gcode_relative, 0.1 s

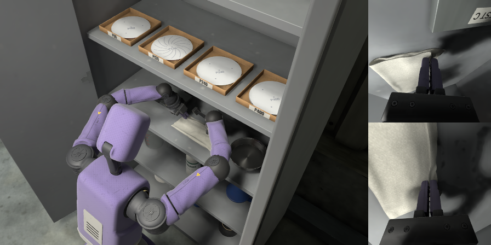R 557 -62 22, 37 16 -92, 93 0 38, 2. L 557 95 22, 35 -31 -88, 93 0 37, 2. Camera -225 -531 1110, 51 42 -75, 63 -78 0

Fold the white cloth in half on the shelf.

T1 G91 G1 X0.0 Y0.0 Z0.0 A0.0 B0.0 C0.0 S29.8
T2 G91 G1 X-0.4 Y-0.4 Z0.7 A0.0 B0.0 C0.0 S23.9
